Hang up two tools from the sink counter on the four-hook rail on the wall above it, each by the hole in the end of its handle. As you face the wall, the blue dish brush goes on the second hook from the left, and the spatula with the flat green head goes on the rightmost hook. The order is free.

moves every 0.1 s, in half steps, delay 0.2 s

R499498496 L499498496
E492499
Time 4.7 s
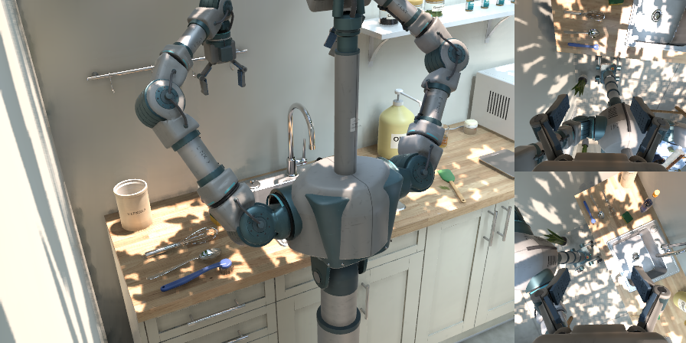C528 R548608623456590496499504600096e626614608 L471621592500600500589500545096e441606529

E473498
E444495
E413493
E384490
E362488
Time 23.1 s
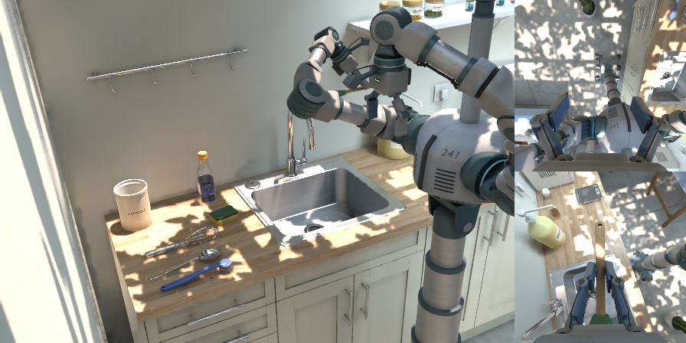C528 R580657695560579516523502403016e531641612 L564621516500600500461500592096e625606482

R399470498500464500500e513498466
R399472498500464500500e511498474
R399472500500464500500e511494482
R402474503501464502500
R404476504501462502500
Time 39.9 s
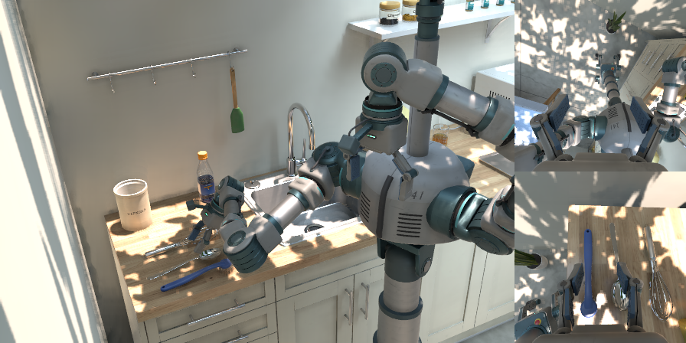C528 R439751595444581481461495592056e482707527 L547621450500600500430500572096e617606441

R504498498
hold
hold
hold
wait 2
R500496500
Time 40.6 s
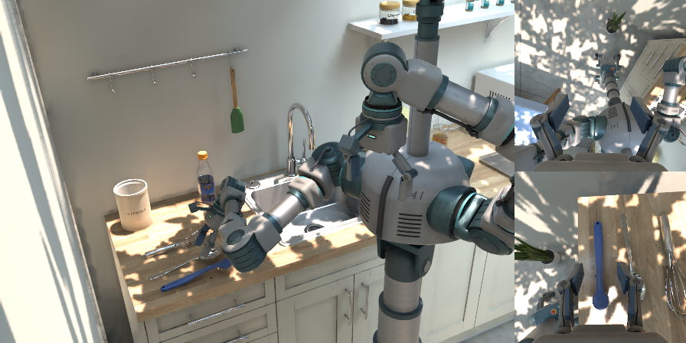C528 R441752593447582478461500592056e481706527 L547621450500600500430500572096e617606441

hold
hold
hold
R492508494500500500516
R478524489500498500500
R464540481
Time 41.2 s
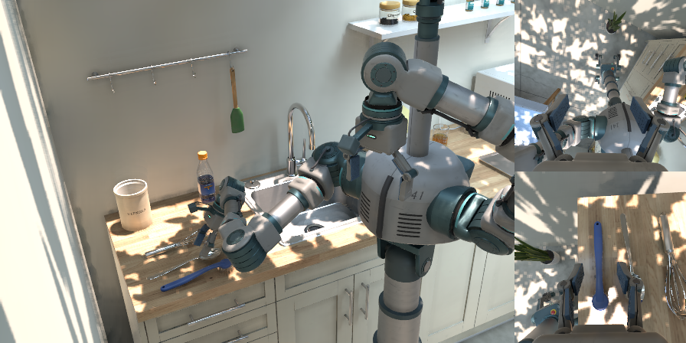C528 R439753593447582478461500592060e481706527 L547621450500600500430500572096e617606441

R456550476
R456552476
R461552479
R473548486
R487542493
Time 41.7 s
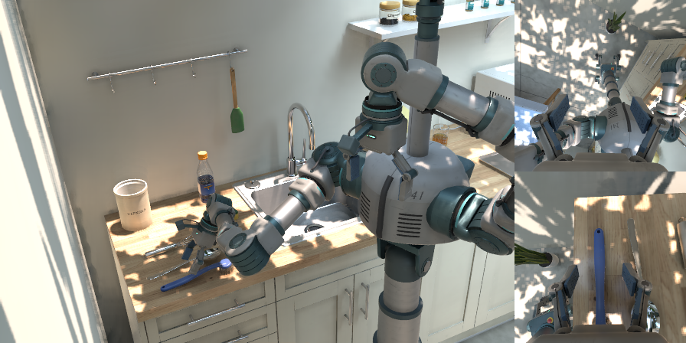C528 R427767587448582477460501592072e484709526 L547621450500600500430500572096e617606441

R497534498
R502524501
R504510501
hold
R503496500500498500500
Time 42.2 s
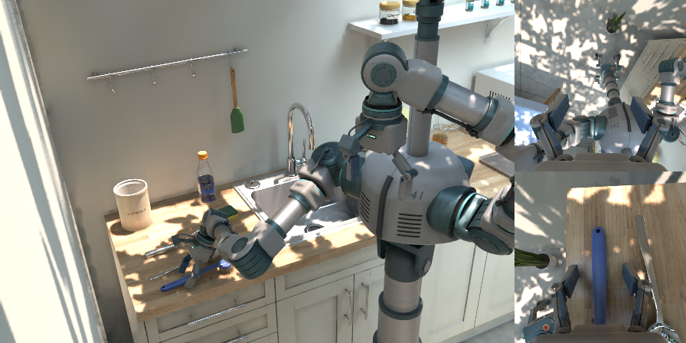C528 R425776586448582477461500592072e485712527 L547621450500600500430500572096e617606441

hold
hold
R503496500500500500460
R503496500500500500460
R503496500502500501460
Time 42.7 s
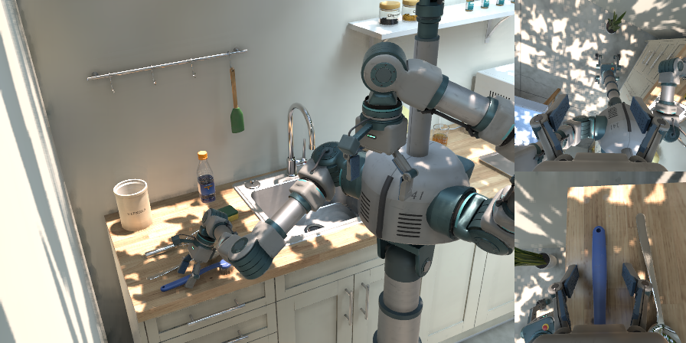C528 R425776586448582477460500592072e485713528 L547621450500600500430500572096e617606441

R503496500502500501460
R504496501499500502460
R504496501499500502476
R502494501500500500500
R502476501
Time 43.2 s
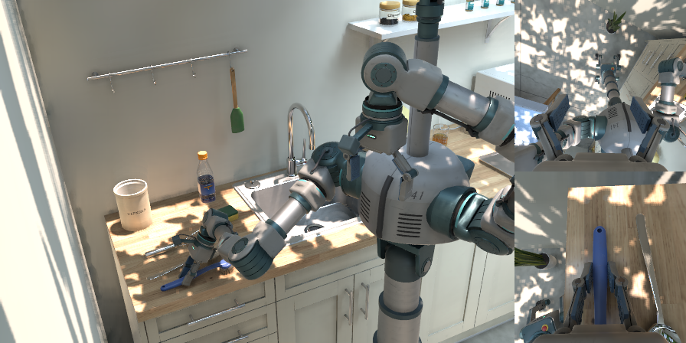C528 R425776586447582477460500592024e485713527 L547621450500600500430500572096e617606441

R503452500500502500500
R503426500499506502500
R502404504499510502500
R501394508499514504500
R501390516499520504500
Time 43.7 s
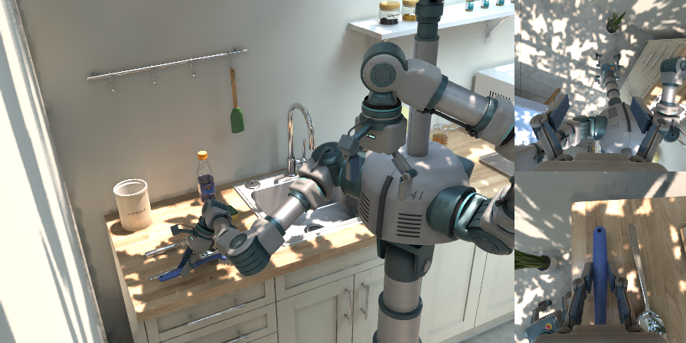C528 R425764586446582479463500593024e484708525 L547621450500600500430500572096e617606441

R501390523499524504500
R502392528498524506500
R501394536500522507500
R499394542501520506500e483448507
R500396544501520506500e481452516
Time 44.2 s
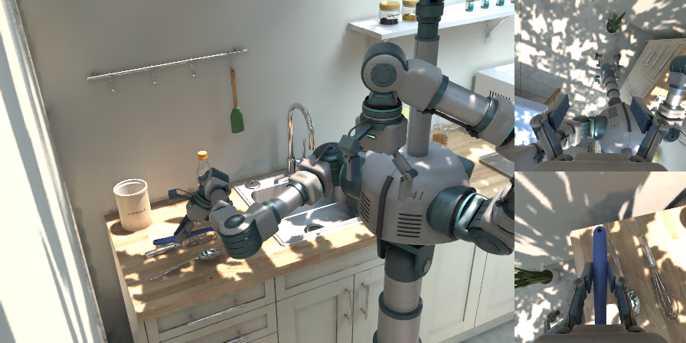C528 R425732593438578491484499599024e479688522 L547621450500600500430500572096e617606441

R501398550501522506500e481448516
R501400553501522506500e480450525
R500404554501520506500
R499406556501520506500
R498406560501520506500
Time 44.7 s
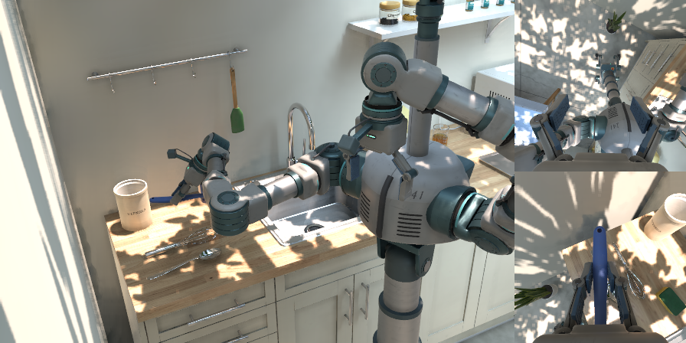C528 R425705607434575503504499600024e473674528 L547621450500600500430500572096e617605441

R499408563503520507500
R499408566504520505500
R498412568504520505500
R498414570503522507500
R497416572503522507500
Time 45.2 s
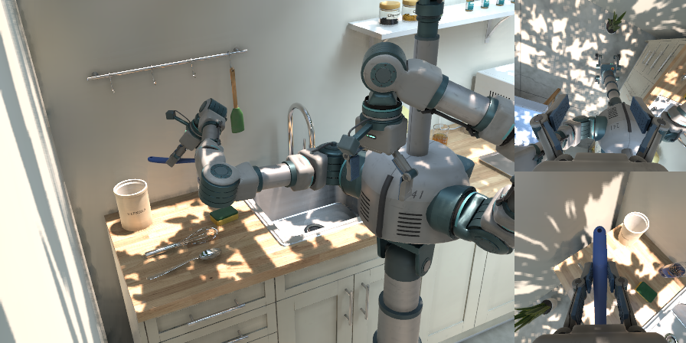C528 R424683624433573516521498598024e469663537 L547621450500600500430500572096e617605440

R495416575504520505500e485474555
R494418580505522506500e486478557
R494424580505522506500
R493426581505524506500
R491430585505526506500
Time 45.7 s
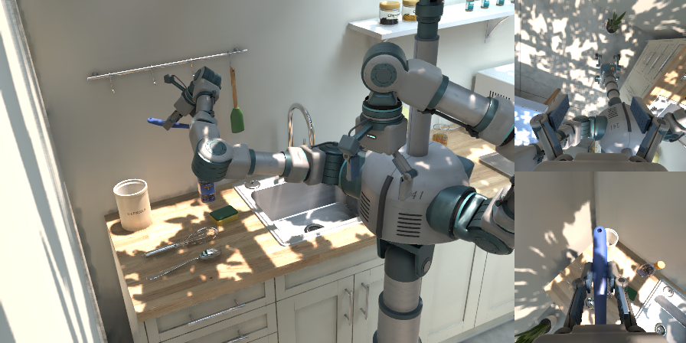C528 R421659647435569533542497591024e464651556 L547621451500600500430500572096e617606441

R487434589507526507500
R484442590507526507500
R481452590507528507500
R481464585507528507500
R484476563507522507500
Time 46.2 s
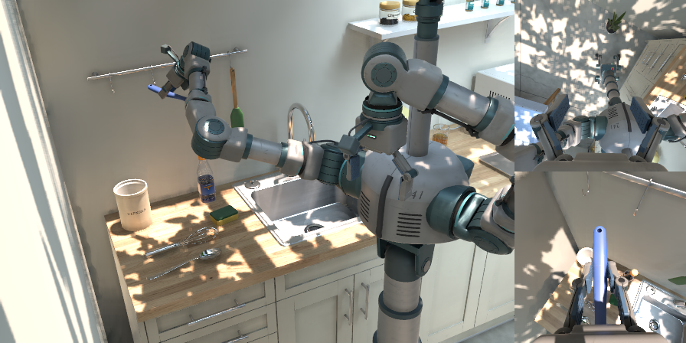C528 R416644672443565551564495577024e463646575 L547621450500600500430500572096e617606440

R491484540506516505500
R497490518
hold
hold
hold
